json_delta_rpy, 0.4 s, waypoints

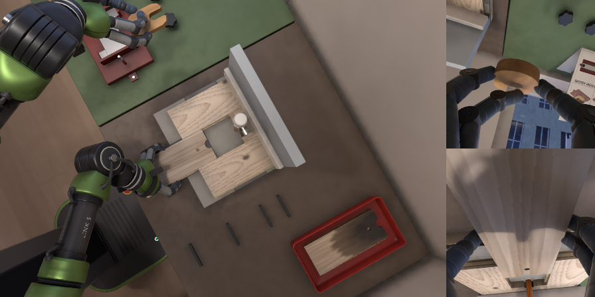R 458 74 863, 38 1 -93, 4 100 3, 89, tips 0 -52 145, 12 53 147, -12 53 147. L 595 342 1105, 64 -4 -77, -11 98 -14, 26, tips 0 24 145, 12 -35 146, -12 -3 139. Base. Camera 586 7 1708, 3 4 -100, 85 -52 1

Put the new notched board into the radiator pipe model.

{"right": {"position": {"x": 13.9, "y": -1.1, "z": -0.8}, "rotation": {"roll": -0.1, "pitch": -0.2, "yaw": -0.1}, "grip": 0.74, "thumb": {"thumb_x": 0.0, "thumb_y": -3.1, "thumb_z": -0.1}, "index": {"index_x": 0.0, "index_y": 3.4, "index_z": -0.2}, "middle": {"middle_x": 0.0, "middle_y": 3.4, "middle_z": -0.2}}, "left": {"position": {"x": 0.1, "y": 0.1, "z": 0.0}, "rotation": {"roll": 0.1, "pitch": 0.0, "yaw": 0.0}, "grip": 0.09, "thumb": {"thumb_x": 0.0, "thumb_y": -23.2, "thumb_z": -8.6}, "index": {"index_x": 0.0, "index_y": 39.8, "index_z": -16.3}, "middle": {"middle_x": 0.0, "middle_y": 0.1, "middle_z": 0.0}}, "base": {"forward": 0.1, "left": 0.1, "turn_left": 0.0}}
